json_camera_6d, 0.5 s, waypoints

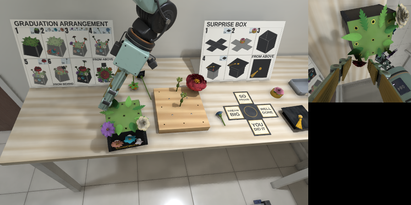R -172 -14 641, -53 69 49, -1 57 -82, 57. Base. Camera 671, 6 -60 -80
{"arm": {"position": [-0.172, -0.014, 0.641], "rotation": [0.849, 0.436, 0.299, -0.007, 0.575, -0.818], "gripper": 0.057}, "base": [0.000, 0.000, 0.000]}

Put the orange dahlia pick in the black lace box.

{"arm": {"position": [-0.159, -0.031, 0.630], "rotation": [0.849, 0.436, 0.299, -0.007, 0.575, -0.818], "gripper": 0.060}, "base": [0.000, 0.000, 0.000]}
